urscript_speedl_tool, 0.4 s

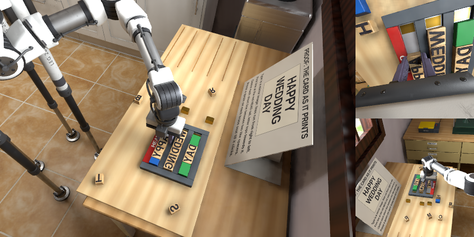R 1 667 374, -1 100 1, 94 1 -34, 30. Base. Camera 710, 6 82 56, 100 -7 0

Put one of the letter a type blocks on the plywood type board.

speedl(in_tool([0.002, -0.001, -0.022, -0.01, 0.02, 0.00]), a=5)
rq_move(211)
set_base([0.000, 0.000, 0.000])
